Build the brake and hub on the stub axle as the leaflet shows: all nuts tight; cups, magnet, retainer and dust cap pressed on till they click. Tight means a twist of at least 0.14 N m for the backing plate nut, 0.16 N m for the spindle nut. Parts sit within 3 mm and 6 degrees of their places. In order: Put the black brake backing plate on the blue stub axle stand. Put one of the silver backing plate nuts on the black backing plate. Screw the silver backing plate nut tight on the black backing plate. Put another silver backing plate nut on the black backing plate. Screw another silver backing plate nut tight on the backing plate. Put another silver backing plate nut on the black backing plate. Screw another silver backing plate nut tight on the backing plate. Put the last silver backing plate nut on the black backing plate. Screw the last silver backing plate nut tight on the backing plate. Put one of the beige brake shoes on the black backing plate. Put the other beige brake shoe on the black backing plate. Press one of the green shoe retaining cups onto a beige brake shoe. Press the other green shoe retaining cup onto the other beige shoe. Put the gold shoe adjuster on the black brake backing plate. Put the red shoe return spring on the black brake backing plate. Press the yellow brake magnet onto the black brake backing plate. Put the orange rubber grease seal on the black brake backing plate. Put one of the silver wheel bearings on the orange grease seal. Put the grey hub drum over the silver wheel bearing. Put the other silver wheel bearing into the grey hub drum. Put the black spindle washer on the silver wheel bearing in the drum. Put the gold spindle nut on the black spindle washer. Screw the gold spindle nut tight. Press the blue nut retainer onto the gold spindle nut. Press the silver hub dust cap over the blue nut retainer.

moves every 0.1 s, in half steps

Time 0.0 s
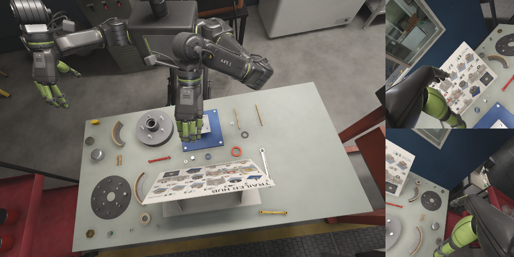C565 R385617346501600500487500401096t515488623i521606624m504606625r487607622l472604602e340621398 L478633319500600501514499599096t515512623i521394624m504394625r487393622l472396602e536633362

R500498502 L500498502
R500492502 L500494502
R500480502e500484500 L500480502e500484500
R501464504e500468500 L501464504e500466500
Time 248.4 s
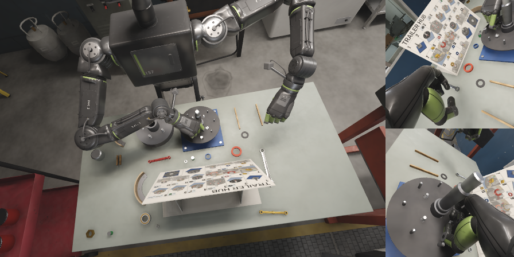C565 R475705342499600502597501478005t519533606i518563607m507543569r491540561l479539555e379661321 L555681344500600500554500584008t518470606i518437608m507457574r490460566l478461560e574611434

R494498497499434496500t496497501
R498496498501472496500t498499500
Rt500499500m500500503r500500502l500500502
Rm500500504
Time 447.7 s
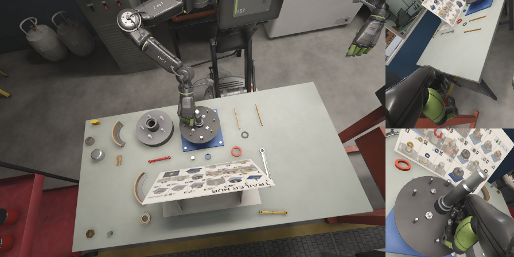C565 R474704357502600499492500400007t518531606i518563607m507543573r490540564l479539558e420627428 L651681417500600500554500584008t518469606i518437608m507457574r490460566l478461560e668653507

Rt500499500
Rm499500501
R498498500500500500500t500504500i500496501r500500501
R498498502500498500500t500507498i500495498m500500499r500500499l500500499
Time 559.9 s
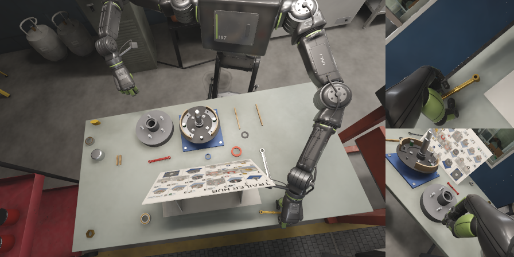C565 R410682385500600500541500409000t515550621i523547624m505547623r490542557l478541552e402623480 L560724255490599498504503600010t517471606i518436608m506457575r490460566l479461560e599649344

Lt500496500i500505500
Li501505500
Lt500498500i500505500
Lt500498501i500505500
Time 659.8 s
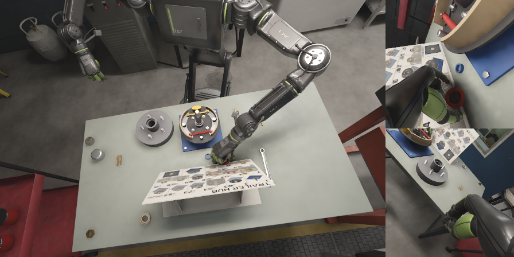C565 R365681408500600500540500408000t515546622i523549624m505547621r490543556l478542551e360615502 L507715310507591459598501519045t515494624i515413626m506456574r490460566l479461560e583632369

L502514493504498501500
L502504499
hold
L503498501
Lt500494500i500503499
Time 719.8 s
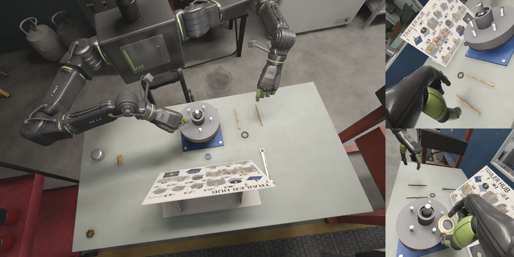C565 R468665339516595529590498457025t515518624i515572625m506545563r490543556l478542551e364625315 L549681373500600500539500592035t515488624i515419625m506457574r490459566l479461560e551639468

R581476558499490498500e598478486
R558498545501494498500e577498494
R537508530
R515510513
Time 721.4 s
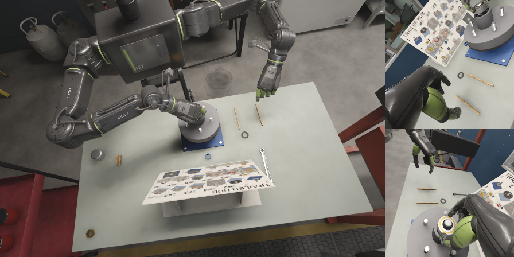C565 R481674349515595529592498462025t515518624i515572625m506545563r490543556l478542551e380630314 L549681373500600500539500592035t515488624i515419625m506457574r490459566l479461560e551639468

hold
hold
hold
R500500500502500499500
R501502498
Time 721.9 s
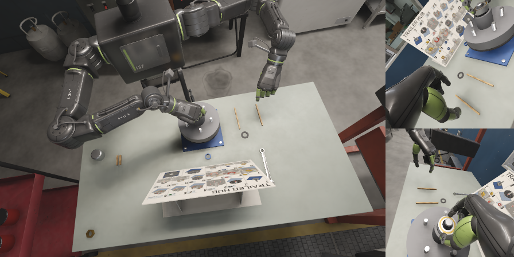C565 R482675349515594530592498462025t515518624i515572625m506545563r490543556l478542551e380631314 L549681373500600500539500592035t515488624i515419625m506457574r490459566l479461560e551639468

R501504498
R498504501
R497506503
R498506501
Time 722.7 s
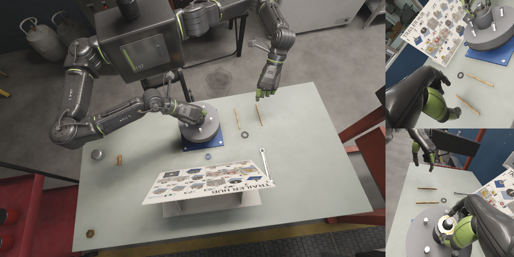C565 R482677349516594530592497462025t515518624i515571625m506545563r490543556l478542551e380633314 L549681373500600500539500592035t515488624i515419625m506457574r490459566l479461560e551639468

hold
R496502499
R496500499
R496500499
R498498499
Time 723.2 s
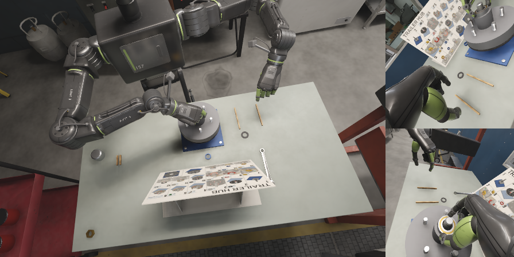C565 R482678349515594530592498462025t515518624i515571625m506545563r490543556l478542551e380633314 L549681373500600500539500592035t515488624i515419625m506457574r490459566l479461560e551639468

R498498499
R500498500
R501498502
hold
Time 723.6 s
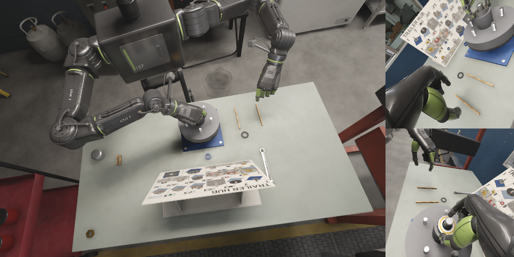C565 R482678349515594530592498462025t515517624i515571625m506545563r490543556l478542551e381633314 L549681373500600500539500592035t515488624i515419625m506457574r490459566l479461560e551639468

R499496504
hold
R497498503
R495498503
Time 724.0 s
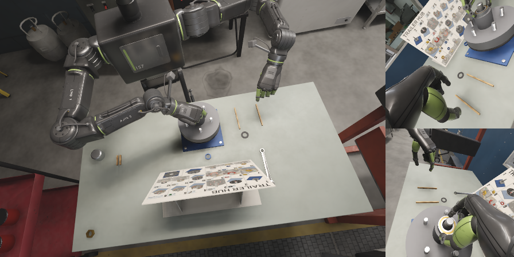C565 R482678349515594530592498462025t515518624i515571625m506545563r490543556l478542551e381633314 L549681373500600500539500592035t515488624i515419625m506457574r490459566l479461560e551639468

hold
R494498500
hold
R496498499
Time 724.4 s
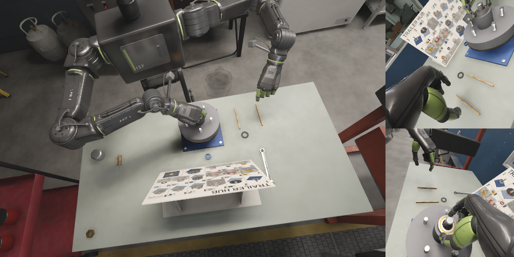C565 R482678349515594530592498462025t515518624i515571625m506545563r490543556l478542551e380633314 L549681373500600500539500592035t515488624i515419625m506457574r490459566l479461560e551639468

hold
R498498501
hold
hold
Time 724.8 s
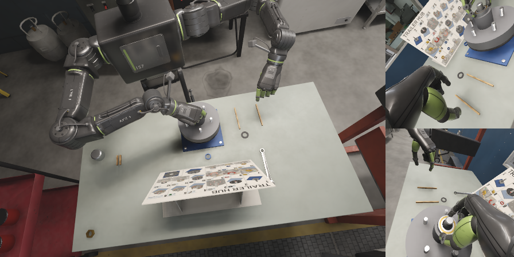C565 R482678349515594530592498462025t515518624i515571625m506545563r490543556l478542551e380633314 L549681373500600500539500592035t515488624i515419625m506457574r490459566l479461560e551639468

Rt500509499i501493499
Rt500499500i500499500
Rt500498500i500502500
Rt500496500i500504500
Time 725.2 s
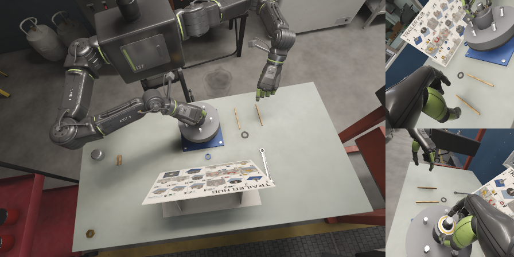C565 R482678349515594530592498462027t515516624i515573625m506545563r490543556l478542551e380633314 L549681373500600500539500592035t515488624i515419625m506457574r490459566l479461560e551639468

Rt500497500
Rt500497500
Rt500499500i500502500m500499502r500499502l500499501
Ri500502500m500499506l500499504
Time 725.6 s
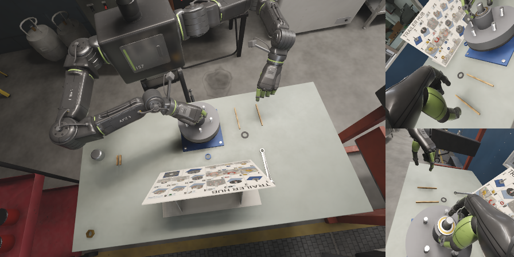C565 R482678349515594530592498462032t515513624i515577625m506544564r490542557l478541551e380633314 L549681373500600500539500592035t515488624i515419625m506457574r490459566l479461560e551639468

R498496501t500501500i500502500m500498507r500498506l501498506
R498494501m500499507r500499504
R498488501m500500505l500500502
R498476501i500501500m500501504r500500502l500500502
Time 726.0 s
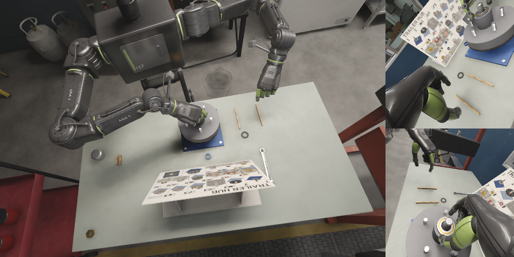C565 R482676349515594530592497462031t515514624i515578625m506543572r490541562l478540556e380632314 L549681373500600500539500592035t515488624i515419625m506457574r490459566l479461560e551639468

R498476501l501499502e502476499
R498486501r500500502l501499503e502482499
Rr500500502e502498501
Rr500500502 Le500496500
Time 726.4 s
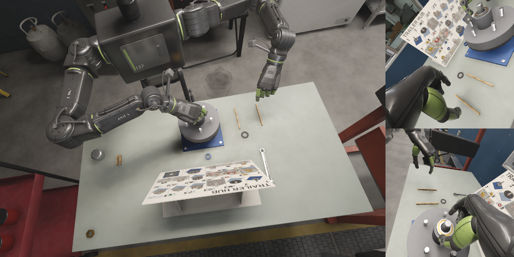C565 R482673349515594530592497462032t515514624i515579625m506544574r490541565l479539559e380629314 L549681373500600500539501592035t515488624i515419625m506457574r490459566l479461560e551639468

hold
R496502501502500501500
hold
R498498501
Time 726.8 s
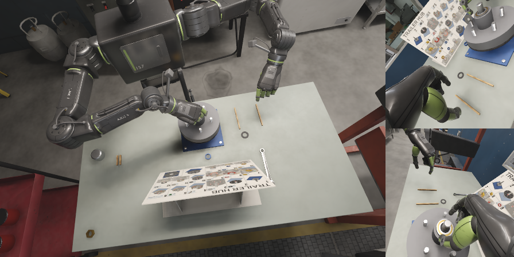C565 R482673349515594531592498462032t515514624i515579625m506544574r490541565l479539560e380630314 L549681373500600500539501592035t515488624i515419625m506457574r490459566l479461560e551640468

R498490499 L492498491t500495500i500505500
R495476496 L481496471500502500500t501478496i502522496m500500498r500500498l500500498
R493464494 L472508448500514500500t501492499i501508499m499500500r500501500l500500499
R493460494 L461534428500532500500t500502500i500496500m500500501r500500501l500501500
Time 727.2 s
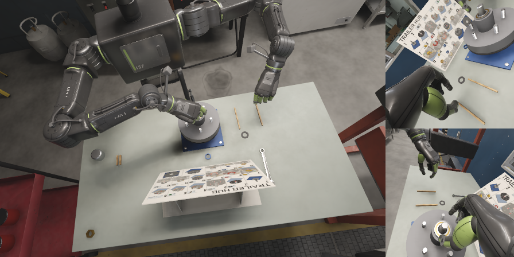C565 R481668348515594531592498462032t515514624i515579625m506544574r490541565l479539560e379628314 L546683365499600500546500589016t516475623i516432624m506457573r490460565l478461559e555636462

R484458491e485466502 L456554418501544498500l500500501
R467454490e472468504 L456562416501548498500
R439462486498500501500e439476507 L459562423498548499500
R404482479493502502500 L461562430498544499500
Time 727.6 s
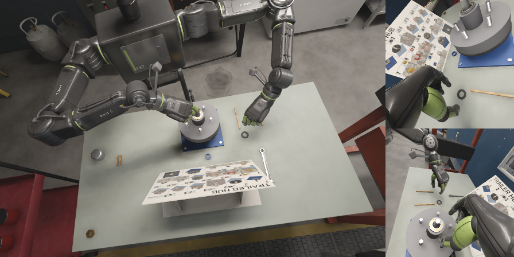C565 R472660344515594529592498461032t515514624i515579625m506544574r490541565l479539560e372621314 L538697347500600501573499568028t515482624i516423625m506457574r490460566l478461559e564626435

R382502475491506503500 L466558446498530499500
R377510471490506505500 L477548466498514499500
R377514471491504508500 L490534484
R381516472491504508500e381508560 L497514497
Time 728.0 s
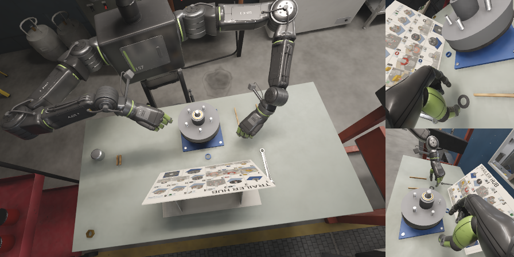C565 R446663337513597522591498458032t515514624i515579625m506544574r490541565l479539560e345623322 L534707340501600501580499560028t515483624i516423625m506457574r490460566l478461560e564626419

R381518472490506505500e383504577
R380518470489506507500e390508588
R380518470491506508500
R380516470491506508500
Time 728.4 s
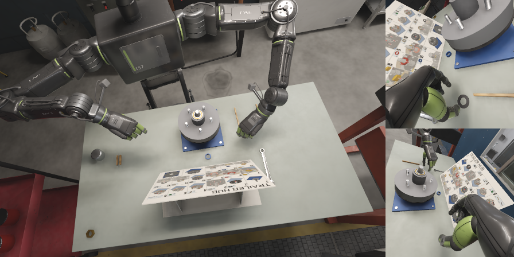C565 R420667330510598515589498454032t515514624i515579625m506544574r490541565l479539560e321625340 L534707340501600500580499560028t515483624i516423625m506457574r490460566l478461560e564626419

R378516469491504508500
R378516469491504508500
R380516470489506507500
R380516470489506507500
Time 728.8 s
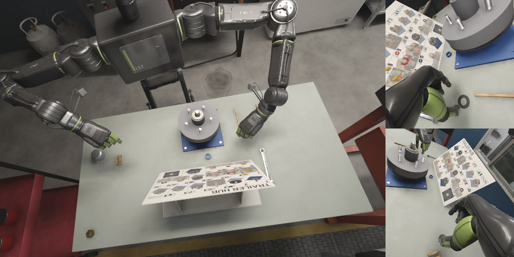C565 R394671323506599508587498450032t515514624i515579625m506544574r490541565l479539560e306628365 L534707340501600500580499561028t515483624i516423625m506457574r490460566l478461560e564626419

R380516470491506508500
R381516470491504510500
R385518472491504510500
R392522476493504508500e494506555 Le502500501
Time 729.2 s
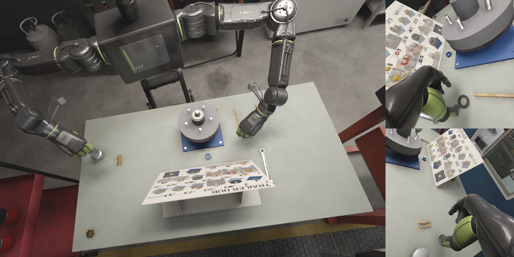C565 R369675316501600502585500447032t515514624i515579625m506544574r490541565l479539560e301627383 L534707340501600500580499561028t515483624i516423625m506457574r490460566l478461560e564626419

R414526480494504505500
R441532486497502503500
R469528493
R489512497
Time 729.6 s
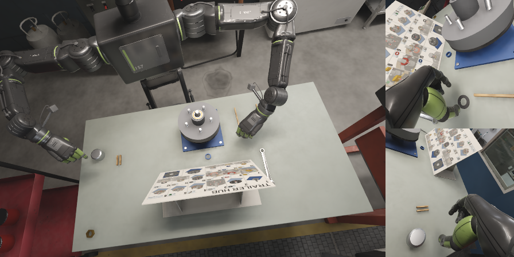C565 R358681312500600500584500446032t515514624i515579625m506544574r490541565l479539560e301628389 L534707340501600500580499561028t515483624i516423625m506457574r490460566l478461560e564626419

hold
R501498502
hold
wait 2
R501498502
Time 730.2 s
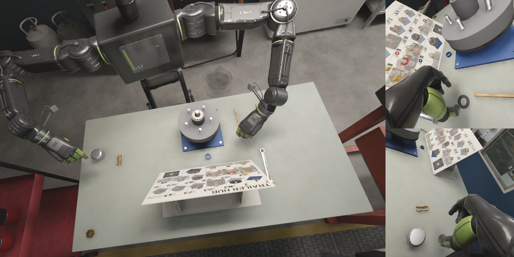C565 R358681312500600500584500446032t515514624i515579625m506544574r490541565l479539560e301628389 L534707340501600500580499561028t515483624i516423625m506457574r490460566l478461560e564626419

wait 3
Lt500501501i499499501
Lt500507502i499492502
Lt500517501i500482501
Lt500524499i500476498
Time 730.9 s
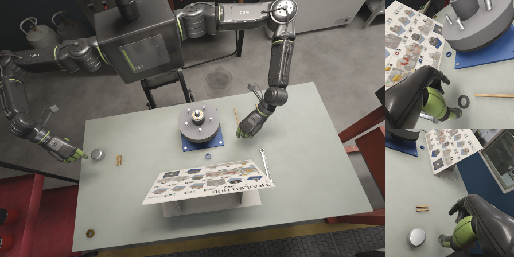C565 R358681313500600500584500446032t515514624i515579625m506544574r490541565l479539560e301628389 L534707340501600500580499561047t515494626i515409627m506457574r490460566l478461560e564626419

Lt500522497i501481497
hold
hold
hold
hold
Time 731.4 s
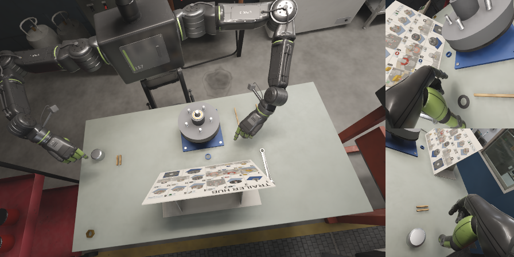C565 R358681313500600500584500446032t515514624i515579625m506544574r490541565l479539560e301628389 L534707340501600500580499561072t515512623i516395624m506457574r490460566l478461560e564626419

L501510502t500485501i499511501
L501520502t500483499
L503526503499500502500t500485496i500513499
L503526503t500489490i500513489
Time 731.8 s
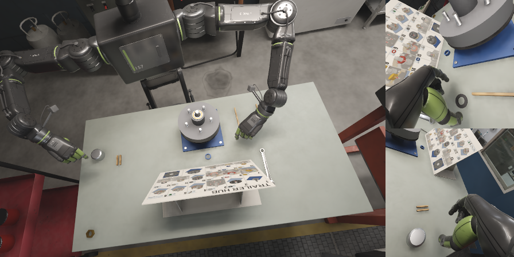C565 R358681313500600500584500446032t515514624i515579625m506544574r490541565l479539560e301628389 L534711340500600500580500560049t515495622i515407625m506457574r490460566l478461560e564628418

L501526502t501489485i501515483
L501522502t500495491i501510486
L501514502t500495493i500503493
Lt500497498i500500501
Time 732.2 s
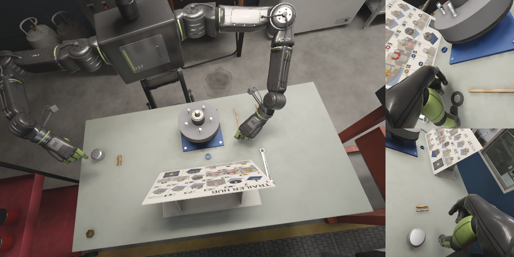C565 R358681312500600500584500446032t515514624i515579625m506544574r490541565l479539560e301628389 L534716341500600500580500561031t516486609i516423608m506457574r490460566l478461560e564630417

Lt501490497i501507499m500500497r500500498l501500498
Lt500498500i501503499m500500499r500500499l501500500
L501500502t500493499i501508496m500500498r500500498l501500498
L502510501t500504499i500496499m500500502r500500501l500500501
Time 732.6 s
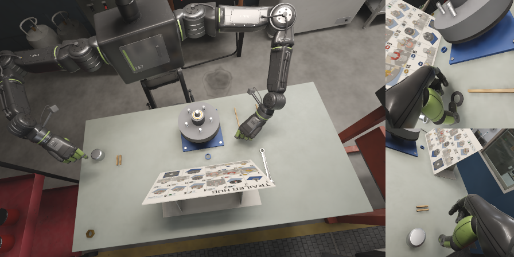C565 R358681313500600500584500446032t515514624i515579625m506544574r490541565l479539560e301628389 L534716341500600500580500560023t516479607i517428607m506457573r490460565l479461559e564630417

L504520499
L504526499i499495501
L504526501
L501518502
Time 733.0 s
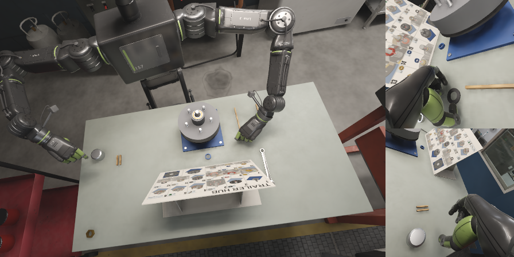C565 R358681312500600500584500446032t515514624i515579625m506544574r490541565l479539560e301628389 L535721341500600500580500560028t516483606i516423607m506457574r490460566l479461559e563632415

L502508501
L499504502
L499506502
L499508502
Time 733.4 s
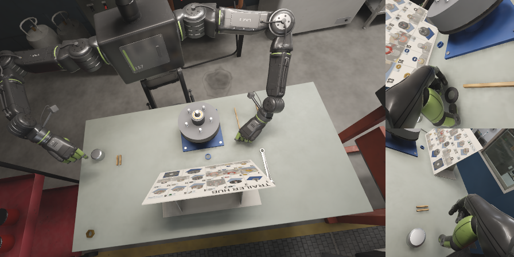C565 R358681313500600500584500446032t515514624i515579625m506544574r490541565l479539560e301628389 L535723341500600500580500561028t516483607i516423607m506456574r490460566l479461559e563633414

L500508500
L499506502
hold
L501506502t499500500i500499501
hold
Lt500498500i500502501
L501504502i500502500m500500499
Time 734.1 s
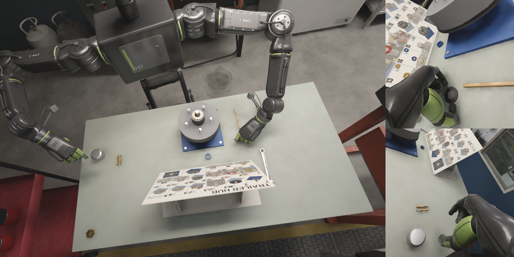C565 R358681313500600500584500446032t515514624i515579625m506544574r490541565l479539560e301628389 L535724340500600500580500561027t516482606i516424607m506456574r490460566l479461559e563633414

L501502504t500496499i500504499m500500497r500500497l500500498
R502498501 Lt500496499
Li500503500m500500497r500500497l501500497
L501498502t500497500m500500497r500500497
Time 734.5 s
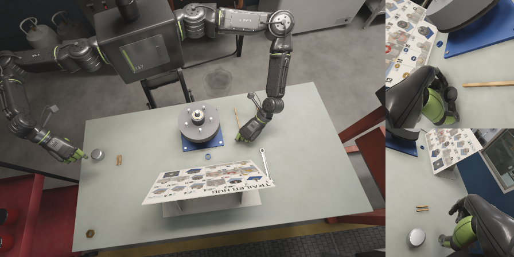C565 R358681312500600500584500446032t515514624i515579625m506544574r490541565l479539560e301628389 L535724341500600500580500561021t516478605i517428606m506456571r490460563l479461557e563633414

Li500502500m500500497r500500497l501499498
Lt501497500i500503500m500500497r500500497l500500498
Lm500500497r500500497l500500498
Lt500497500i500502500m500500497r500499498l500500498
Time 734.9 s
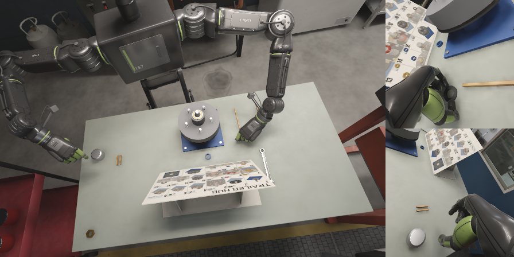C565 R358681312500600500584500446032t515514624i515579625m506544574r490541565l479539560e301628389 L536724341500600500580500561018t517476606i517430607m507456567r490460559l479460554e563633414

Lt500497500i500503500l500499498
L499494502m500499498r499499499
L499488502r499499499l500499499
L499482502t501496499i501504499
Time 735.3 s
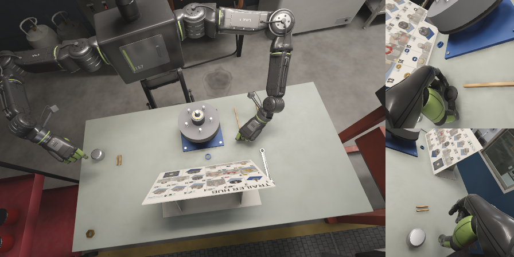C565 R359681312500600500584500446032t515514624i515579625m506544574r490541565l479539560e301628389 L535723341500600500580500561018t517476606i517430607m507455565r490458558l478459552e563633414

L499480502r500499499e501484502
L500476500e501488504
L500472500e502486507
L501470502e502486513
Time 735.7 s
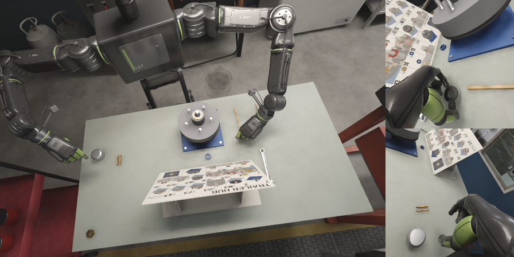C565 R358681312500600500584500446032t515514624i515579625m506544574r490541565l479539560e301627389 L536718341500600500580500561018t517475607i517430607m506455564r490458557l478459552e564630416

L499468502
L499478502
hold
hold
hold
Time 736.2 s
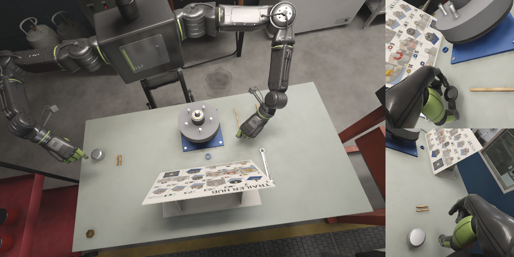C565 R359681312500600500584500446032t515514624i515579625m506544574r490541565l479539560e301628389 L535714341500600500580500561018t517475607i517430607m506455564r490458557l478459552e564629417

hold
hold
L501498502
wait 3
L491470503t500494498i501506498
L477440506500504500500m500500499r500499499l500499499
